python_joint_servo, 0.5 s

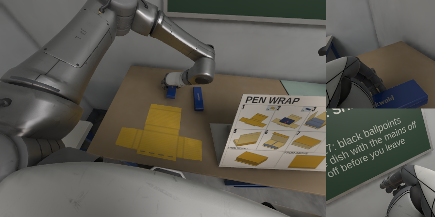R joints 29 72 31 134 -103 86 -82, 467 -277 402, 51 69 -51, 84 -54 12, 104, tips 9 -10 133, 25 112 135, 7 113 135, -11 113 131. L joints 102 25 -105 90 -98 99 2, 589 75 57, 38 7 -92, 4 -100 -6, 40, tips 14 -20 134, 25 -76 135, 6 -76 135, -11 -76 131. Torso joints 673. Base. Camera 125 14 510, 55 13 -83, 23 -97 0
right.servo_j([0.507, 1.263, 0.537, 2.342, -1.806, 1.502, -1.427])
right.gripper.move(0.104)
right.move_thumb(0.009, -0.010, 0.133)
right.move_index(0.025, 0.112, 0.135)
right.move_middle(0.007, 0.113, 0.135)
right.move_ring(-0.011, 0.113, 0.131)
left.servo_j([1.789, 0.439, -1.833, 1.573, -1.714, 1.729, 0.034])
left.gripper.move(0.040)
left.move_thumb(0.014, -0.020, 0.134)
left.move_index(0.025, -0.076, 0.135)
left.move_middle(0.006, -0.076, 0.135)
left.move_ring(-0.011, -0.076, 0.131)
torso.move(0.673)
base.move(0.000, 0.000, 0.000)

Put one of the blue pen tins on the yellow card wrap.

right.servo_j([0.512, 1.269, 0.542, 2.350, -1.800, 1.507, -1.417])
left.servo_j([1.792, 0.446, -1.832, 1.589, -1.713, 1.730, 0.043])
left.gripper.move(0.025)
left.move_thumb(0.015, -0.042, 0.129)
left.move_index(0.024, -0.065, 0.132)
left.move_middle(0.006, -0.069, 0.133)
left.move_ring(-0.011, -0.072, 0.130)
base.move(-0.043, 0.016, 0.016)
